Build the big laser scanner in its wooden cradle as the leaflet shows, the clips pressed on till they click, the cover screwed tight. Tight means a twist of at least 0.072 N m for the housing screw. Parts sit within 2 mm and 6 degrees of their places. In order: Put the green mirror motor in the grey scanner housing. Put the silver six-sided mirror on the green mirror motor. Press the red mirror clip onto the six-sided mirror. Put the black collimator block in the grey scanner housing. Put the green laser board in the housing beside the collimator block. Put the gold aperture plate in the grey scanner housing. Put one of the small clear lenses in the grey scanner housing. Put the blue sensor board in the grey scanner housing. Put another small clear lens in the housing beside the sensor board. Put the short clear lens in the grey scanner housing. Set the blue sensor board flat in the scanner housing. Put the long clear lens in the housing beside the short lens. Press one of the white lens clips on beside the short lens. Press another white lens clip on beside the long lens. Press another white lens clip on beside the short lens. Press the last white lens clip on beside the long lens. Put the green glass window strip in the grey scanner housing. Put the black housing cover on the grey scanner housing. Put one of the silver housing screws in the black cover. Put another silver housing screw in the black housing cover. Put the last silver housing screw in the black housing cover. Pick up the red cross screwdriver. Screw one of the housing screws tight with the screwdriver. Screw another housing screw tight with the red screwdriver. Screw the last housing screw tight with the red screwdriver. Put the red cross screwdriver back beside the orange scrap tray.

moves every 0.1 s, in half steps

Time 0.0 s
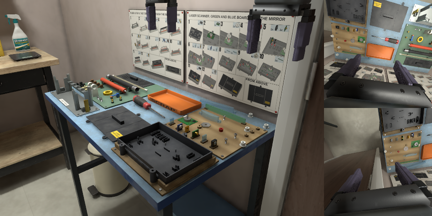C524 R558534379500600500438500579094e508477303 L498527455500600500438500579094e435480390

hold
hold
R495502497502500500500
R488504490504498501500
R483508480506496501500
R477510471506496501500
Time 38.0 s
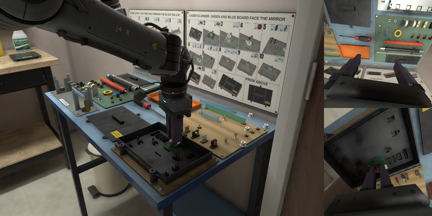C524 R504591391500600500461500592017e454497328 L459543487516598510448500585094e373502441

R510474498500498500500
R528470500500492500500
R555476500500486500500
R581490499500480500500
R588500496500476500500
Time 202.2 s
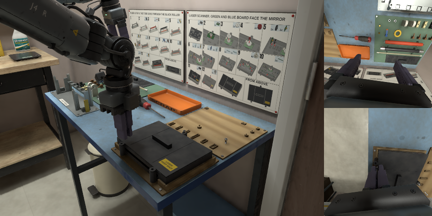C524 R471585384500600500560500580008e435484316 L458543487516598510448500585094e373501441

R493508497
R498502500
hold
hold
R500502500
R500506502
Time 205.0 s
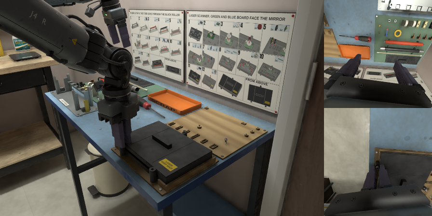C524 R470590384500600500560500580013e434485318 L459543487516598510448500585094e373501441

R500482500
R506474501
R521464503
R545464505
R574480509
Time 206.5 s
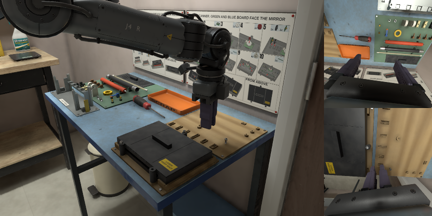C524 R530582392500600500560500580013e452503351 L459543487516598510448500585094e372501441

R576528508
R552526506500500500500
R527520504
R510510500
hold
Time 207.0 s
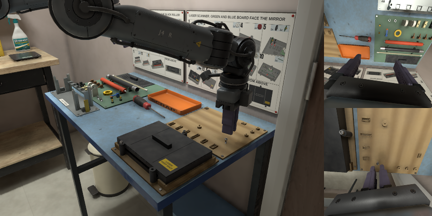C524 R542588393500600500560500580013e464505357 L459543487516598510448500585094e373501441

hold
R500500500
hold
Re508500489
R502500502e515498479
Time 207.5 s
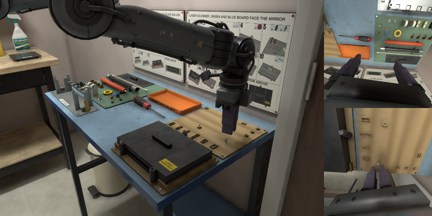C524 R542588393500600500560500580013e465505356 L459543487516598510448500585094e373501441

R502500500e517498479
R500500500e514498484
R498500498e509500491
hold
hold
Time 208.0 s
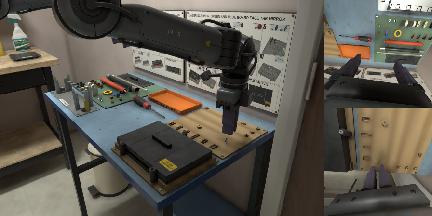C524 R542588393500600500560500580013e468505352 L459543487516598510448500585094e373501441

hold
R500508500500500500504
R500518500
R500528500
R502532500
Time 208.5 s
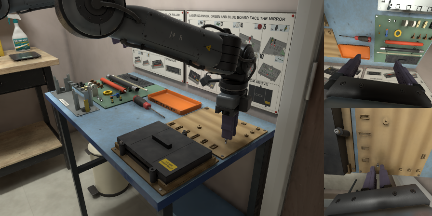C524 R542593393500600500560500580018e470504352 L459543487516598510448500585094e373501441

R502526500
R500518500
R500510500
R500504500
hold
hold
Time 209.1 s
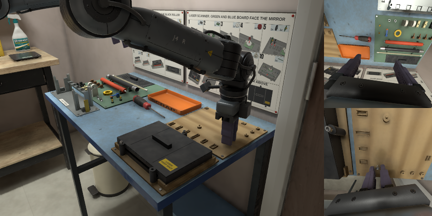C524 R542596393500600500560500580017e472504352 L459543487516598510448500585094e373501441

R500500500500500500490
R500500500
hold
hold
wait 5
R500496500
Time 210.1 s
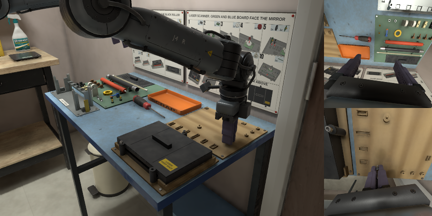C524 R542596393500600500560500580008e472504352 L459543487516598510448500585094e373501441

R500492500
R500488500
R500484500
R500478500
R500470500
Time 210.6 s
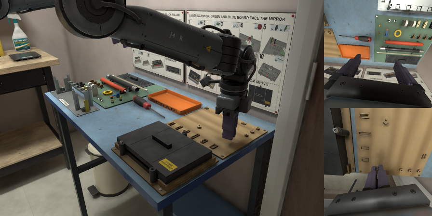C524 R542591393500600500560500580008e469505352 L459543487516598510448500585094e373501441

R500456500
R495444497
R473450480
R448464464
R429484450
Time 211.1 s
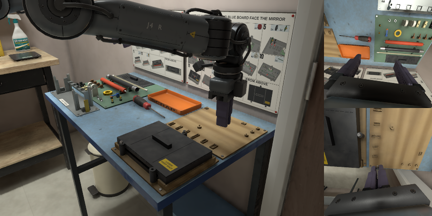C524 R535579387500600500560500580008e458504351 L459543487516598510448500585094e373501441

R423496445
R420502442e423476460
R418502442e427470459
R420502442
R420502444
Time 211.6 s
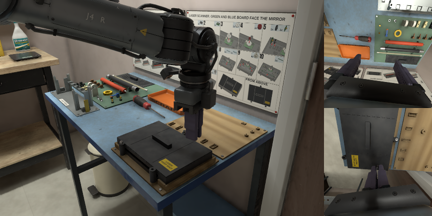C524 R513580372500600500560500580008e437497341 L459543487516598510448500585094e373501441

R421502446
R423506445
R429518448e456456452
R436528455e472462452
R457526468e485474466
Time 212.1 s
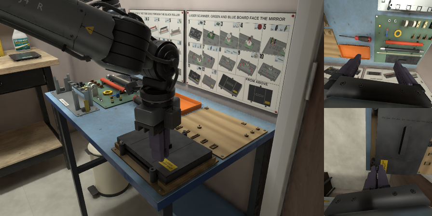C524 R493584358500600500560500580008e423485329 L459543487516598510448500585094e373501441

R475522482
R491512491
hold
R498500500
hold
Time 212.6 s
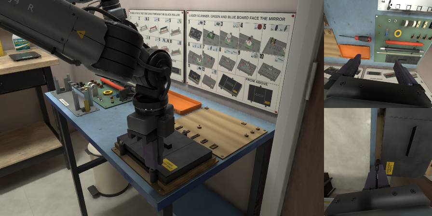C524 R491586356500600500560500580008e422483326 L459543487516598510448500585094e373501441

hold
R502504502
R502508502
R500510502
R500510500
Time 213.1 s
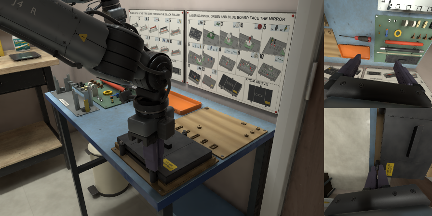C524 R491588357500600500560500580008e423484326 L459543487516598510448500585094e373501441

R500510500
R500510500
R500510500
R500510500
hold
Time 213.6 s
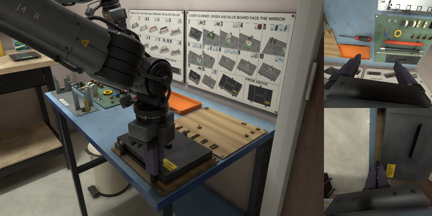C524 R491590356500600500560500580009e424484326 L459543487516598510448500585094e373501441

hold
R500502500500500500504 L504506497500492500460
L507512493498484500460
R500498500 L512520486498474500460
R500492500 L519530479496462501460
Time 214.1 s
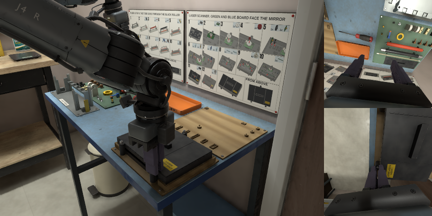C524 R491590356500600500560500580009e424484326 L461546484514598511435501576069e370502447

R500482500 L524538474496450501468
R502472500 L528546469494442501500
R500454502 L527550467494438501500
R502438510500496500500 L529550465494438499500
R508434537500482500500 L529548465494438499500
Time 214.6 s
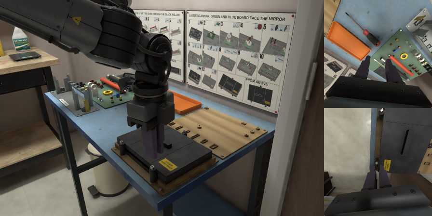C524 R492578358500600500558500582013e419482328 L468559476506599512405503530044e373503465

R515438569500468500500 L529548465494436501500
R520446586500460500500 L531548465494436501500
R518452588500458500500 L531548465494438501500
R516454587500460502500 L531548465494438499500
R517458582500462502500 L529546467494440499500
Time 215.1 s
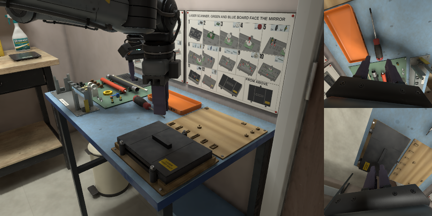C524 R497564381500600500524500597013e426488330 L477573466499600508405502470044e386505465

R512470565500472500500 L524540472496448501500
R508480539500482500500 L520532475496458501500
R502490516500490500500 L513522482498472500500
L507514491498482500500
hold
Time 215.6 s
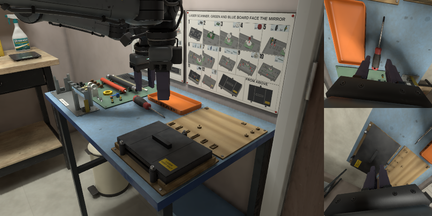C524 R498560389500600500512500599013e430492335 L481579461496600505418500442044e394505459

L501502496500498500500
hold
hold
hold
R502500502
R503500504
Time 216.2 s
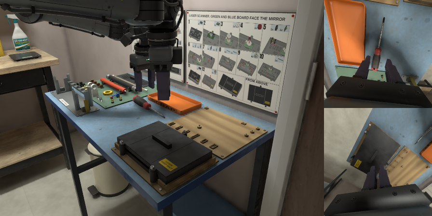C524 R498560389500600500512500599013e430492335 L481580461496600505418500442044e395505459

R505500505
R507500505e503498493
R507498507e504496485
R505498505502500498500e507496483
R505500505e509496480
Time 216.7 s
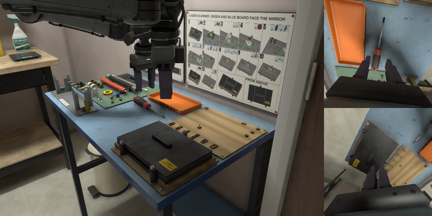C524 R500560391501600501512499599013e431492333 L481580461496600505418500442044e395505459

R502500502e509496478
R498500498e509498480
R495500495e509496480
R495500493498500500500e509496482
R493500493e510498486
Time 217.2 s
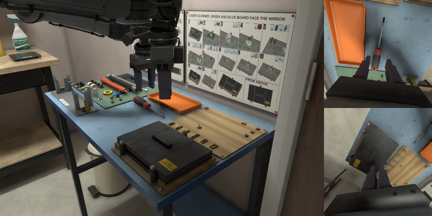C524 R499560390501600500512500599013e433491329 L481580461496600505418500442044e395505459

R493502493e508498489
R495502495e505498493
R497500496e506500497
Re504502499
R500500500
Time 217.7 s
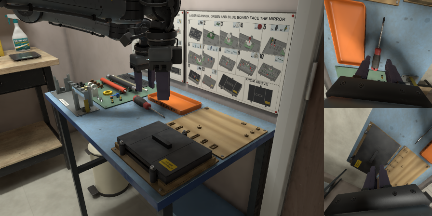C524 R498560389500600500512500599013e434490327 L481580461496600505418500442044e395505459

hold
hold
R500500502500500502500 L500510502
L500522502
R500500500 L500536502
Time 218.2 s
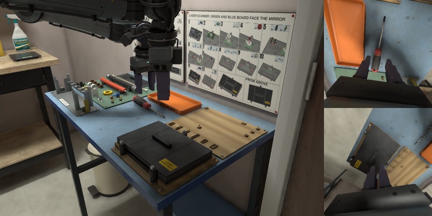C524 R498560389500600500512500599013e434491327 L481583462496600505418500442044e395505459

L500546500
L500552500
L500550502e514500500
L502542502
L500534502
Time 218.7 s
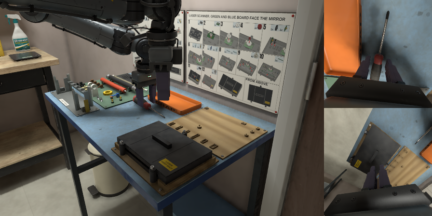C524 R498560389500600500512500599013e434491327 L481596462496600505418500442044e400505457

L500526498500500498500
L498520500
L500512500
hold
hold
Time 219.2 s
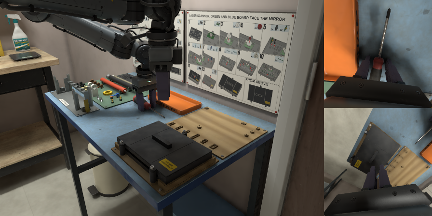C524 R498560389500600500512500599013e434491327 L481600462497600505418500442044e402504457

hold
R500500500500500500536 L500500500500500500466
hold
hold
hold
hold
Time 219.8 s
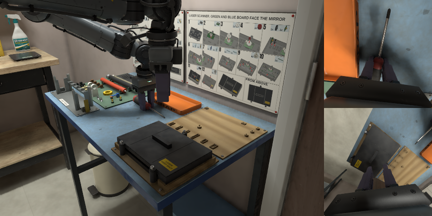C524 R498560389500600500512500599038e434491327 L481600462497600505418500442028e402504457

hold
hold
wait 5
L500496502
L500482502
L500466500
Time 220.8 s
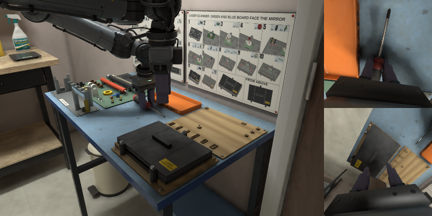C524 R498560389500600500512500599049e434491327 L481598462497600505418500442027e401505457

L500448498503510495500
L501438496506524489500
L505450493511538482500
L509468491515548477500
L508478487514554473500
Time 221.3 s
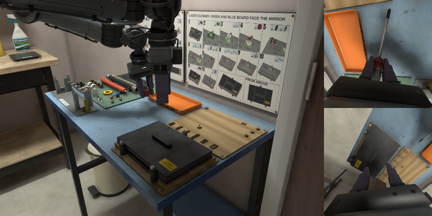C524 R498560389500600500512500599049e434491327 L482585460512599512407515466027e390505465

L508480485514556473500e460488567
L508478485514556473500e469484574
L510476486514556472500
L508476485514556472500
L507478483514556473500
